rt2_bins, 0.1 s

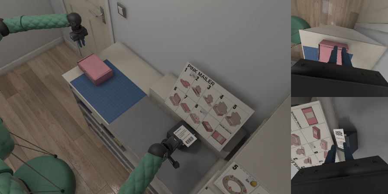R 791 -704 164, 74 -2 -67, -67 2 -74, 24. L 840 262 153, 0 0 -100, 100 -2 0, 14. Base. Camera 364 -914 1253, 38 41 -83, 74 -68 0

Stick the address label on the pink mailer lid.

0 129 127 125 128 122 127 199 128 128 128 128 128 128 222 128 128 128
